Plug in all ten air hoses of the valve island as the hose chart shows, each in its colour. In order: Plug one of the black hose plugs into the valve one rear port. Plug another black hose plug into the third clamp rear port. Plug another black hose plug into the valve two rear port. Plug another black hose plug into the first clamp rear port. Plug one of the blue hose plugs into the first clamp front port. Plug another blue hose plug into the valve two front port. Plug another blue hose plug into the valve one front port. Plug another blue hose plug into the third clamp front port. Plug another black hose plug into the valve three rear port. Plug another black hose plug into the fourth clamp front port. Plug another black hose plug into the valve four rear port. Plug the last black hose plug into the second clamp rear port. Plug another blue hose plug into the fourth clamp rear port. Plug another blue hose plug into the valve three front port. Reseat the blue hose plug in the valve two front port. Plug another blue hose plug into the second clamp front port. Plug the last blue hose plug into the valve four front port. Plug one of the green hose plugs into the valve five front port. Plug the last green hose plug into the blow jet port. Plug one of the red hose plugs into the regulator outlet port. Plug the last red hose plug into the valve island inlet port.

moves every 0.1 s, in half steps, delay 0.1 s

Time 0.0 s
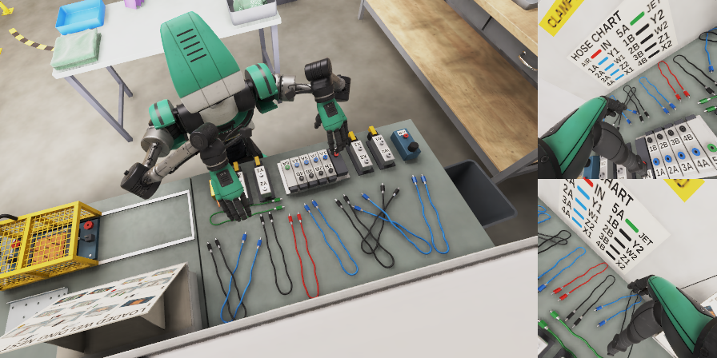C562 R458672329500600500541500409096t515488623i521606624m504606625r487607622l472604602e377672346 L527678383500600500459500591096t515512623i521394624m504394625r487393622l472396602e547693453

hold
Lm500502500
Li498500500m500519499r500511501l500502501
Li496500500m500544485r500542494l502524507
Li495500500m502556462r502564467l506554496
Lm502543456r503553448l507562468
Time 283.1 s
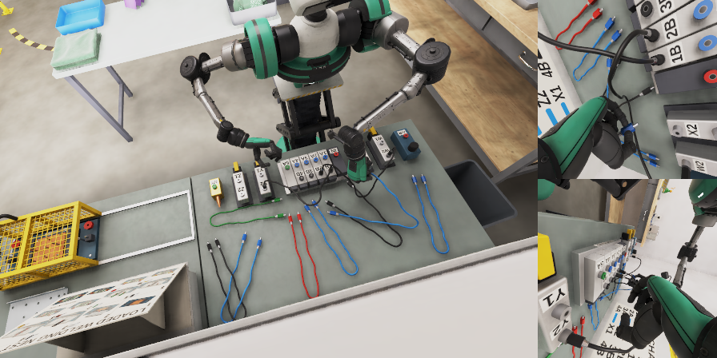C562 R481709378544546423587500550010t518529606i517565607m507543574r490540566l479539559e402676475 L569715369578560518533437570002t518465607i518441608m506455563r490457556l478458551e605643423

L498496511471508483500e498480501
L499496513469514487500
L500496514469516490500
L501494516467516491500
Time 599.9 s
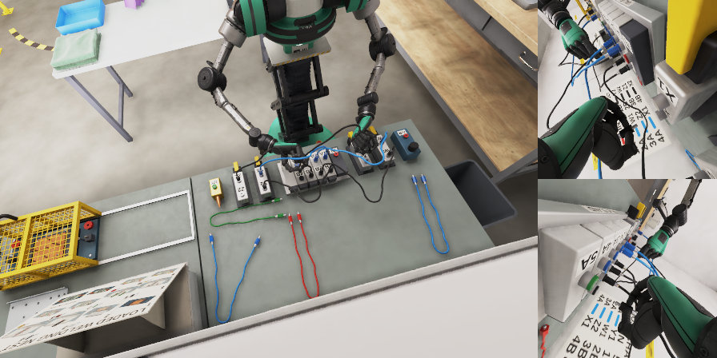C562 R507712372541517410591500541002t519535605i518558608m507545563r490543556l478542551e417687471 L574714389544520412589500545003t519467607i519444608m506455563r490457556l478458551e606700520

hold
hold
hold
hold
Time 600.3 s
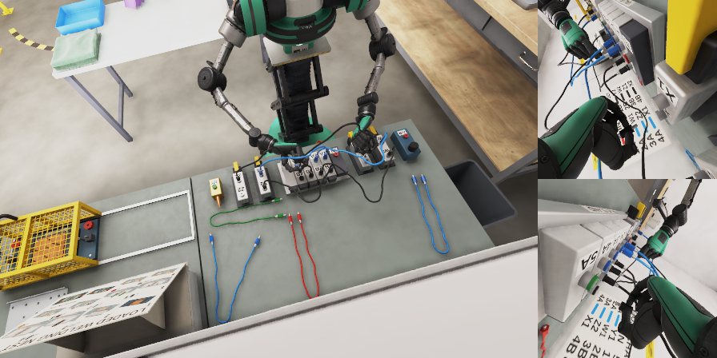C562 R507712372541517410591500541002t519535605i518558608m507545563r490543556l478542551e417687471 L574714389544520412589500545003t519467607i519444608m506455563r490457556l478458551e606700520

hold
Rt500505498i502493495
hold
hold
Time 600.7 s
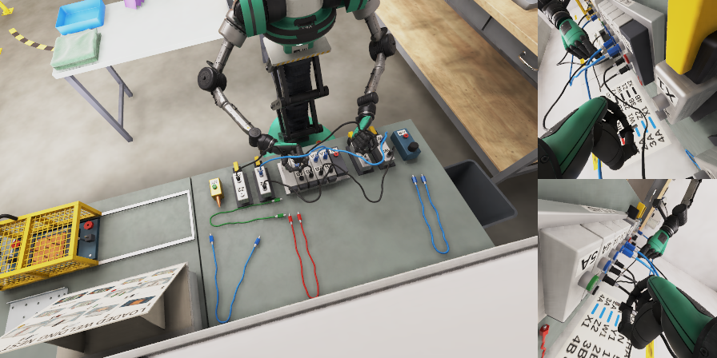C562 R507712372541517410591500541002t519534605i519558608m507545563r490543556l478542551e417687471 L574714389544520412589500545003t519467607i519444608m506455563r490457556l478458551e606700520

R500502500501500502500
R500506500
R502510499503502501500
R503512501503502501500
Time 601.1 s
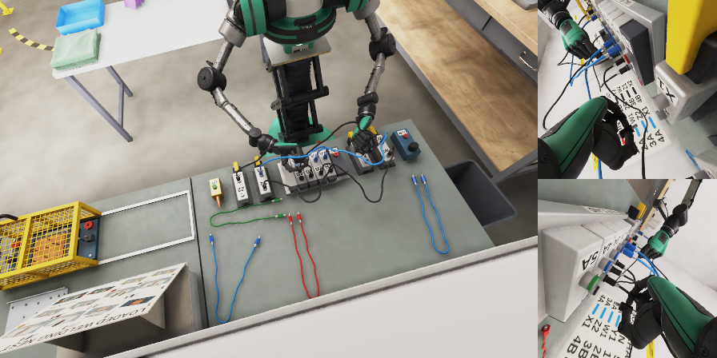C562 R507713372541517410591501541002t519534605i519558608m507545563r490543556l478542551e418687471 L574714389544520412589500545003t519467607i519444608m506455563r490457556l478458551e606700520

R504512499503502501500
R502512499503502501500
R502510499503502501500
R502510499
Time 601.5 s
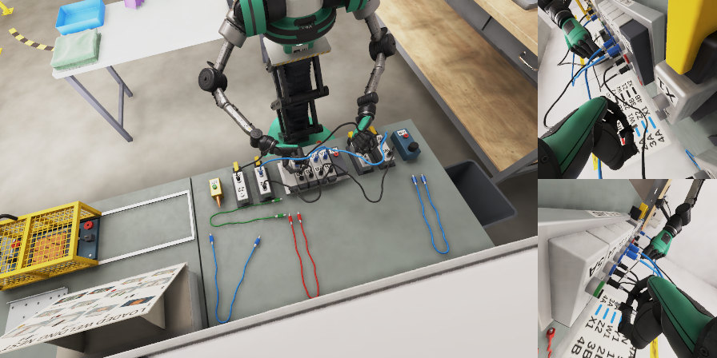C562 R507715372539519410592500540002t519534605i519558608m507545563r490543556l478542551e418688471 L574714389544520412589500545003t519467607i519444608m506455563r490457556l478458551e606700520

R503510498503500501500
R502512499504502502500
R502510499
R502512499
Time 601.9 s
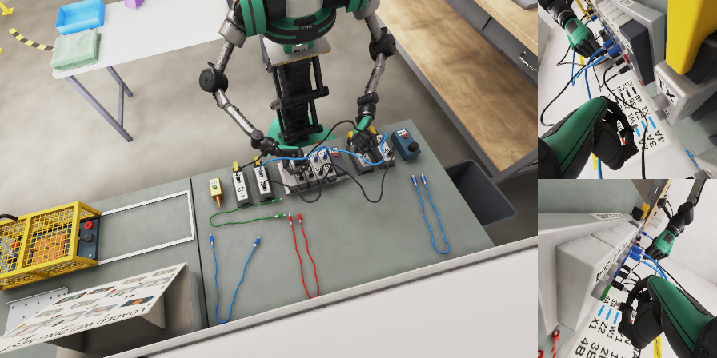C562 R507718371538522410592500539002t519534605i519558608m507545563r490543556l478542551e419688470 L574714389544520412589500545003t519467607i519444608m506455563r490457556l478458551e606700520

R502510499503500501500
R502506499
hold
hold
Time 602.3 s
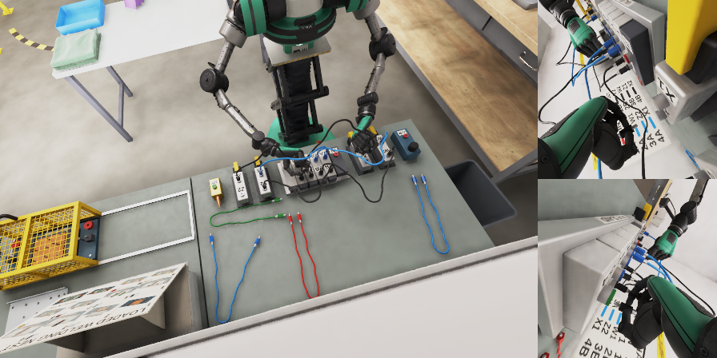C562 R508720371538523410592500539002t518534605i519558608m507545563r490543556l478542551e420688470 L574714389544520412589500545003t519467607i519444608m506455563r490457556l478458551e606700520

hold
hold
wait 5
R498504501502500499500
R499508503504500499500
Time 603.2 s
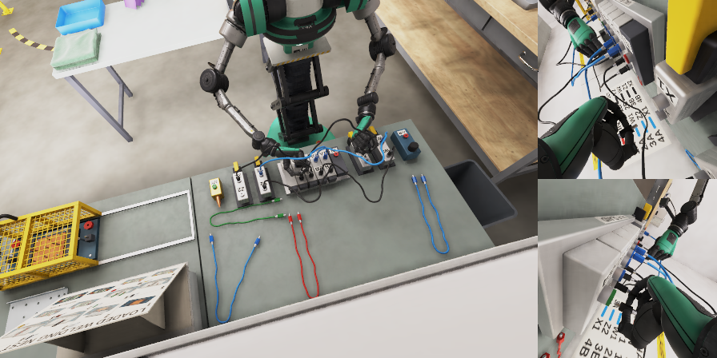C562 R508720371538523410592500539002t518534605i519558608m507545563r490543556l478542551e420688470 L574714389544520412589500545003t519467607i519444608m506455563r490457556l478458551e606700520

R501510502506500498500
R500508500506500498500t500504499i501492495
hold
hold
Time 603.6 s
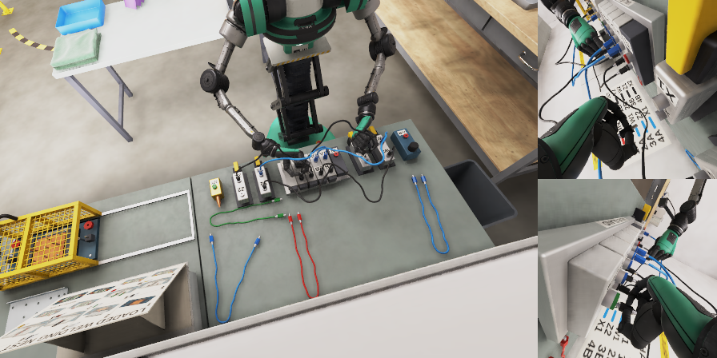C562 R508722371538526411592498539002t518534606i519558608m507545563r490543556l478542551e420688470 L574714389544520412589500545003t519467607i519444608m506455563r490457556l478458551e606700520

hold
hold
hold
hold
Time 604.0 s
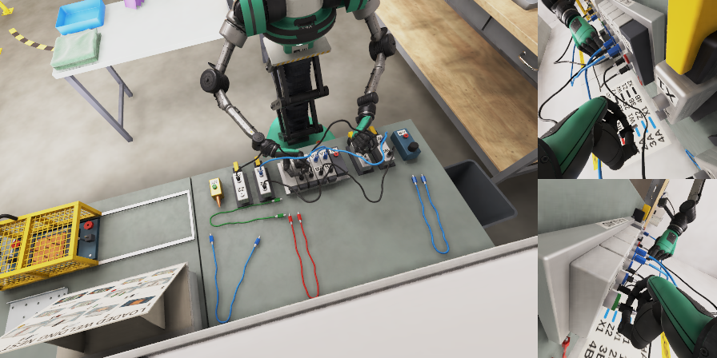C562 R508722371538526411592498539002t518534606i519558608m507545563r490543556l478542551e420688470 L574714389544520412589500545003t519467607i519444608m506455563r490457556l478458551e606700520

hold
Lt502483491i504517487
hold
hold
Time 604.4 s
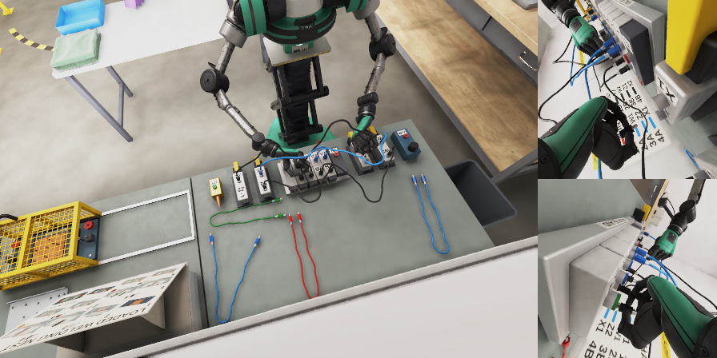C562 R508722371538526411592498539002t518534606i519558608m507545563r490543556l478542551e420688470 L574714389544520412589500545003t519467607i519444608m506455563r490457556l478458551e606700520

hold
hold
hold
hold
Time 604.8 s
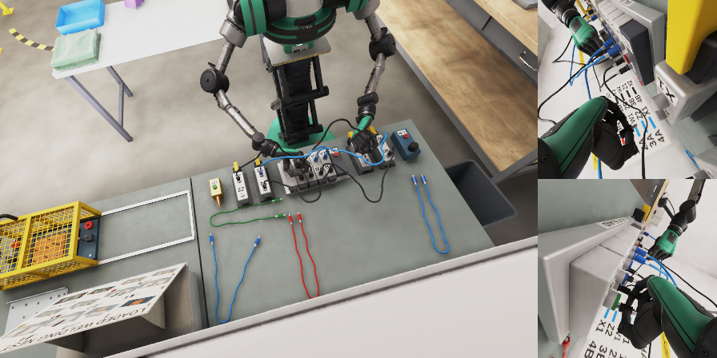C562 R508722371538526411592498539002t518534606i519558608m507545563r490543556l478542551e420688470 L574714389544520412589500545003t519467607i519444608m506455563r490457556l478458551e606700520

hold
hold
hold
hold
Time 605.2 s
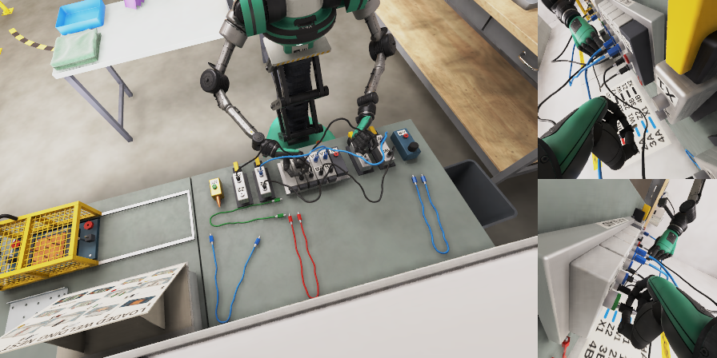C562 R508722371538526411592498539002t518534606i519558608m507545563r490543556l478542551e420688470 L574714389544520412589500545003t519467607i519444608m506455563r490457556l478458551e606700520

hold
hold
hold
hold
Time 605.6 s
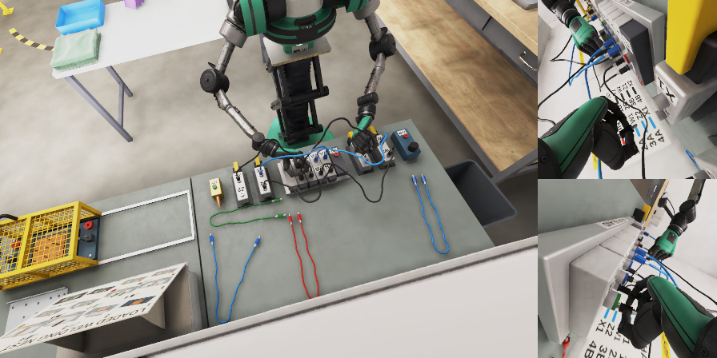C562 R508722371538526411592498539002t518534606i519558607m507545563r490543556l478542551e420688470 L574714389544520412589500545003t519467607i519444608m506455563r490457556l478458551e606700520

R501500502
R501502502
R504504502
R503506501
R500506500
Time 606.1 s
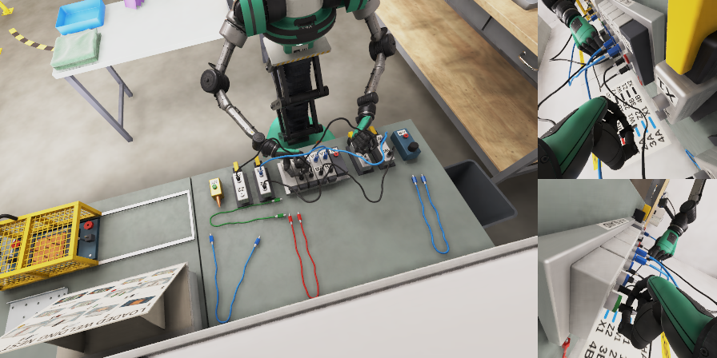C562 R508723372538526411592498539002t518534606i519558607m507545563r490543556l478542551e421689470 L574714389544520412589500545003t519467607i519444608m506455563r490457556l478458551e606700520

R500506500
R498508501
R497510499t501507497i501492494
R499510498t501509496i501490493
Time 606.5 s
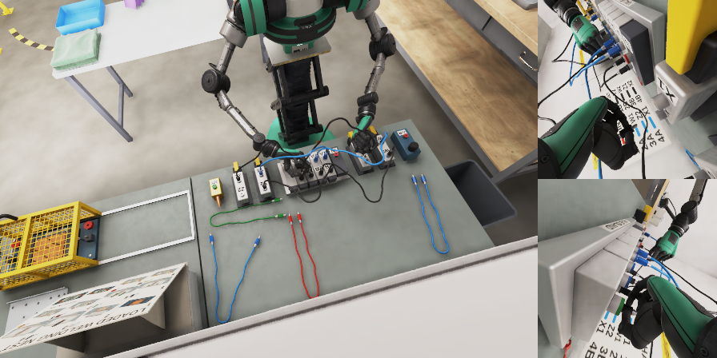C562 R508724372538526411592497539002t518534606i519558607m507545563r490543556l478542551e421689470 L574713389544520412589500545003t519467607i519444608m506455563r490457556l478458551e606700520

Rt502511495i502489492
Rt502512495i503487492
Rt502514494i503486491
R500504500t502515493i503485490
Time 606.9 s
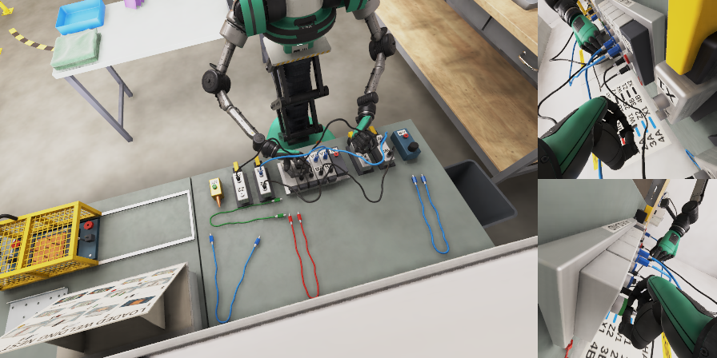C562 R508724372538526411592497539002t518534606i518558607m507545563r490543556l478542551e421689470 L574713389544520412589500545003t519467607i519444608m506455563r490457556l478458551e606700520

hold
Rt502514493
hold
hold
